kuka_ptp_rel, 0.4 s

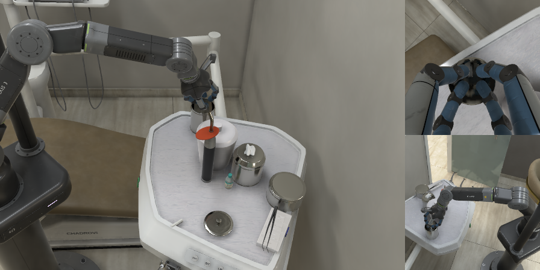R joints 93 -37 142 75 -135 -54 -95, 279 623 125, 1 48 -88, 70 -63 -34, 20, tips 0 -18 146, 18 0 147, 0 18 147, -18 0 146. Camera 887 -150 909, -44 57 -69, 75 66 5

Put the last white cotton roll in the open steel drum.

PTP_REL {A1 -6.94, A2 12.89, A3 -6.10, A4 16.78, A5 -12.19, A6 3.43, A7 -0.23}
GRIP(20.4)
